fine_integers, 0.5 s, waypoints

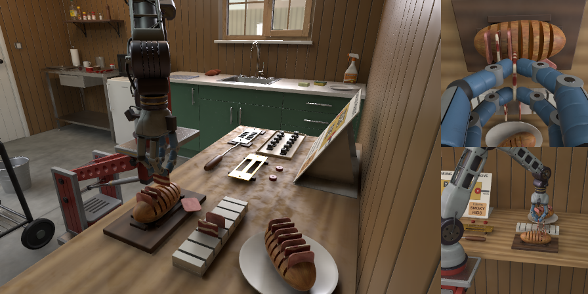R 633 -388 153, 0 0 -100, 0 100 0, 0, tips 18 -7 147, 18 9 146, -18 8 146, -18 -8 146. Camera 1030 -850 446, -42 83 -37, 89 45 1
63276,-38783,15349,1,31391,-16,0,1843,-733,14653,1842,856,14631,-1842,760,14615,-1842,-835,14615

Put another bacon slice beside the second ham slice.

60837,-37754,14179,0,31416,-2,0,1842,-81,14354,1842,-161,14202,-1842,-126,14236,-1842,82,14202
